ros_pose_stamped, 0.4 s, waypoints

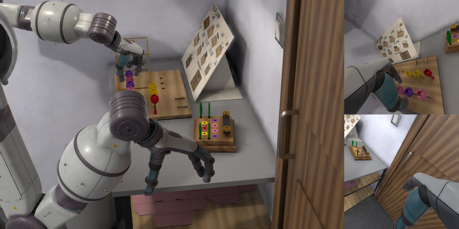R 418 -406 257, 0 0 -100, 100 0 0, 119, tips 21 -13 152, 30 130 154, 6 130 155. L 605 397 160, -6 19 -98, -95 -31 0, 29, tips 21 -24 153, 22 -92 155, 9 -54 93. Base. Camera -42 -1424 1068, 36 80 -49, 90 -42 -3
right_pose: {position: {x: 0.4185, y: -0.4063, z: 0.2571}, orientation: {x: -0.707, y: -0.707, z: 0.000, w: 0.000}}
right_gripper: {position: 0.1190}
right_thumb: {thumb_x: 0.0213, thumb_y: -0.0135, thumb_z: 0.1519}
right_index: {index_x: 0.0300, index_y: 0.1296, index_z: 0.1536}
right_middle: {middle_x: 0.0057, middle_y: 0.1302, middle_z: 0.1545}
left_pose: {position: {x: 0.6046, y: 0.3973, z: 0.1600}, orientation: {x: -0.806, y: 0.583, z: 0.081, w: 0.062}}
left_gripper: {position: 0.0288}
left_thumb: {thumb_x: 0.0214, thumb_y: -0.0242, thumb_z: 0.1529}
left_index: {index_x: 0.0218, index_y: -0.0923, index_z: 0.1548}
left_middle: {middle_x: 0.0086, middle_y: -0.0544, middle_z: 0.0927}
base: {forward: 0.0000, left: 0.0000, turn_left: 0.000}

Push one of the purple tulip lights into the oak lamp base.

right_pose: {position: {x: 0.4184, y: -0.4063, z: 0.2574}, orientation: {x: -0.707, y: -0.707, z: 0.000, w: 0.000}}
left_pose: {position: {x: 0.6045, y: 0.3974, z: 0.1525}, orientation: {x: -0.805, y: 0.583, z: 0.084, w: 0.061}}
left_gripper: {position: 0.0282}
left_thumb: {thumb_x: 0.0215, thumb_y: -0.0256, thumb_z: 0.1529}
left_index: {index_x: 0.0218, index_y: -0.0903, index_z: 0.1548}
left_middle: {middle_x: 0.0086, middle_y: -0.0545, middle_z: 0.0925}
base: {forward: 0.0000, left: 0.0002, turn_left: 0.000}
